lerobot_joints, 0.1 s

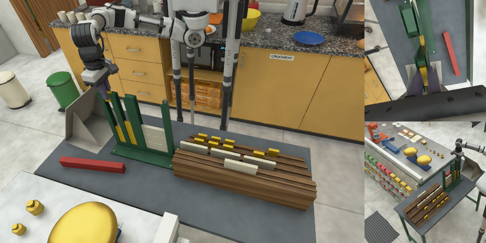R joints 73 107 -78 95 -72 100 -65, 708 -196 305, 0 0 -100, 100 0 0, 11. Torso joints 683. Base. Camera 1222 302 803, -65 -27 -71, -32 95 -6
{"j1.pos": 72.5, "j2.pos": 106.8, "j3.pos": -78.1, "j4.pos": 94.5, "j5.pos": -72.0, "j6.pos": 100.2, "j7.pos": -64.7, "grip.pos": 10, "t1.pos": 683.5, "forward.pos": 0.0, "left.pos": 0.0, "turn_left.pos": 0.0}

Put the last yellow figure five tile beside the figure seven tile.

{"j1.pos": 72.5, "j2.pos": 106.4, "j3.pos": -78.5, "j4.pos": 94.7, "j5.pos": -72.4, "j6.pos": 99.8, "j7.pos": -64.6, "grip.pos": 0, "t1.pos": 683.5, "forward.pos": 0.0, "left.pos": 0.0, "turn_left.pos": 0.0}
